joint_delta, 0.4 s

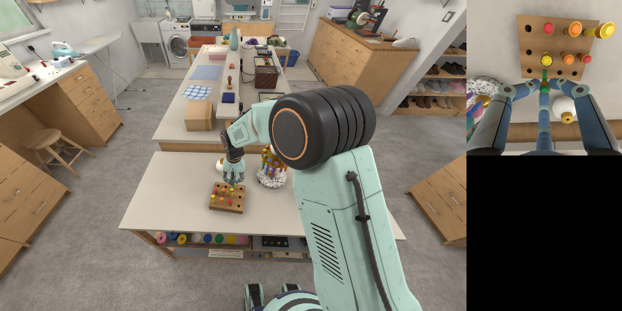R joints -23 34 98 -5 41 -28, 464 206 113, 0 0 -100, 58 82 0, 16, tips 0 -15 147, 14 8 148, -13 8 148. Torso joints 274. Base. Camera 51 210 742, 66 0 -75, 0 -100 0

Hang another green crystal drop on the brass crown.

R499485499501516499484t500507496i489494493m512494493
